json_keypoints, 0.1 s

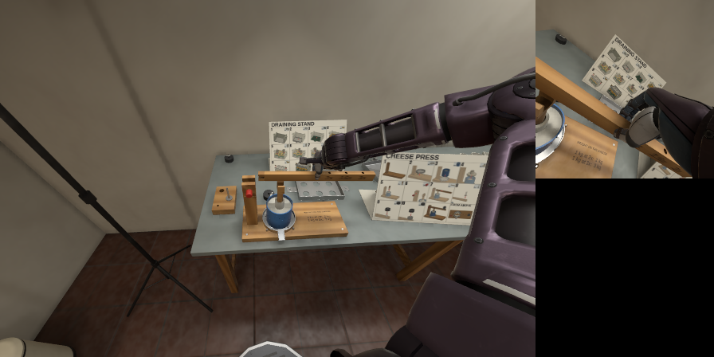R 535 -303 278, 7 -2 -100, 93 -36 8, 11, tips 12 26 104, 19 49 105, 7 51 105, -9 36 47, -18 35 43. Base. Head -15 42. Camera 132 -25 675, 72 -19 -67, -26 -97 0
{"arm": {"points": [526.2, -300.2, 397.9, 520.6, -297.2, 277.0, 549.7, -308.6, 279.5], "thumb": [11.6, 26.2, 104.1], "index": [18.8, 49.2, 105.2], "middle": [6.8, 51.1, 105.3], "ring": [-8.5, 35.7, 47.2], "little": [-18.3, 35.1, 43.0]}, "base": [0.0, 0.0, 0.000], "head": [-0.261, 0.734]}

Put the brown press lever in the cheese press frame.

{"arm": {"points": [525.4, -300.0, 390.1, 525.2, -299.0, 269.7, 543.8, -306.3, 271.3], "thumb": [20.3, 62.2, 85.1], "index": [16.1, 26.2, 93.2], "middle": [4.3, 36.4, 98.0], "ring": [-8.9, 35.3, 46.9], "little": [-18.0, 35.1, 42.8]}}
